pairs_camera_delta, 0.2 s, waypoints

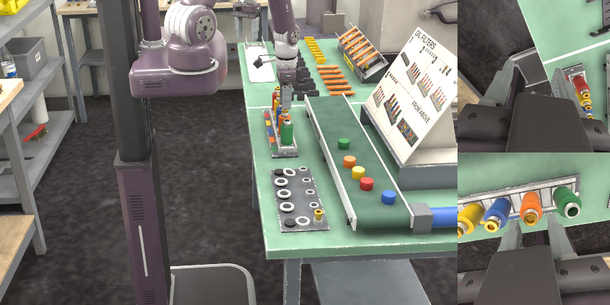R 183 -161 1712, 3 88 47, 3 47 -88, 40. L 70 -447 2029, 3 88 48, 86 22 -46, 57. Base. Camera 1683, -4 -88 -47

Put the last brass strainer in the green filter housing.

R: position x=+3 y=+3 z=-37 rotation rx=-0.1 ry=-0.9 rz=-0.4 | L: position x=+0 y=+0 z=+0 | base forward=+0 left=+0 turn_left=+0.0
